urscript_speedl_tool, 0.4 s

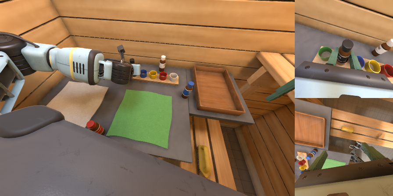R 329 196 85, 0 100 0, 26 0 -97, 110. L -81 348 463, 8 51 85, 100 0 -9, 33. Base. Head 20 54. Camera 1218, 0 81 58, 100 0 0

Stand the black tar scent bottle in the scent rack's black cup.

speedl(in_tool([0.000, 0.000, 0.000, 0.00, 0.00, 0.00]), a=5) # right
rq_move(0) # right
speedl(in_tool([0.000, 0.000, 0.000, 0.00, 0.00, 0.00]), a=5) # left
rq_move(118) # left
set_base([0.000, 0.000, 0.000])
set_head([0.00, 0.00])
